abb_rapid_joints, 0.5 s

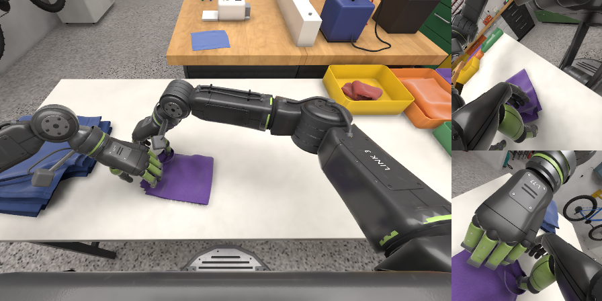R joints 75 -3 -85 78 77 -55 -4, 416 209 40, 0 1 -100, 13 99 1, 50, tips 15 14 124, 21 79 125, 4 79 125, -12 80 121, -27 82 110. L joints 46 73 -54 123 104 -69 -55, 320 228 42, 1 4 -100, 11 99 4, 50, tips 15 -14 124, 21 -79 125, 4 -79 125, -12 -79 121, -28 -82 109. Torso joints 351. Base. Head 0 55. Camera 94 3 509, 57 0 -82, 0 -100 0
T_ROB_R: MoveAbsJ [74.9,-2.8,-84.9,77.9,76.6,-55.1,-3.9], vmax, fine, tool0;
T_ROB_R: g_MoveTo 50.3;
T_ROB_R: Set_thumb [14.9,14.0,124.0];
T_ROB_R: Set_index [21.2,79.4,125.3];
T_ROB_R: Set_middle [3.9,79.1,125.3];
T_ROB_R: Set_ring [-12.5,79.9,121.4];
T_ROB_R: Set_little [-27.4,81.6,109.7];
T_ROB_L: MoveAbsJ [45.9,73.0,-53.8,123.3,103.9,-69.2,-55.5], vmax, fine, tool0;
T_ROB_L: g_MoveTo 49.9;
T_ROB_L: Set_thumb [14.8,-14.2,124.2];
T_ROB_L: Set_index [21.1,-79.2,125.4];
T_ROB_L: Set_middle [4.0,-79.1,125.2];
T_ROB_L: Set_ring [-12.2,-79.3,121.2];
T_ROB_L: Set_little [-27.5,-81.6,109.3];
Set_torso [351.4];
Set_base [0.0,0.0,0.0];
Set_head [-0.1,55.1];

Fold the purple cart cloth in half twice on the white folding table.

T_ROB_R: MoveAbsJ [78.7,-5.0,-86.4,74.9,80.6,-54.1,-4.2], vmax, fine, tool0;
T_ROB_R: g_MoveTo 50.5;
T_ROB_R: Set_thumb [14.9,13.8,124.0];
T_ROB_R: Set_index [21.2,79.6,125.3];
T_ROB_R: Set_middle [3.9,79.1,125.4];
T_ROB_R: Set_ring [-12.6,79.4,121.5];
T_ROB_R: Set_little [-27.3,81.8,109.6];
T_ROB_L: MoveAbsJ [47.4,74.2,-52.4,123.9,106.3,-71.0,-55.0], vmax, fine, tool0;
T_ROB_L: g_MoveTo 50.2;
T_ROB_L: Set_thumb [14.9,-14.0,124.2];
T_ROB_L: Set_index [21.0,-79.4,125.4];
T_ROB_L: Set_middle [4.1,-79.2,125.2];
T_ROB_L: Set_ring [-12.2,-79.5,121.2];
T_ROB_L: Set_little [-27.7,-81.6,109.2];
Set_torso [352.4];
Set_base [-0.1,0.0,0.0];
